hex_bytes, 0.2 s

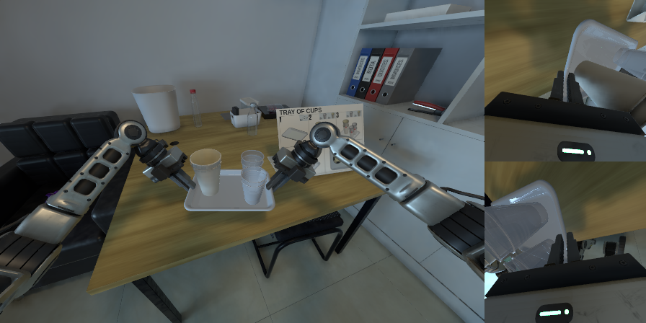R 92 351 367, -55 84 0, 84 55 0, 8. L -163 349 367, 54 84 0, 84 -54 0, 8. Base. Head 0 35. Camera 471, 0 57 82, 100 0 0

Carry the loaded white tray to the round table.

800800800800800800F23800800800800800800EFD7E98007B2800800
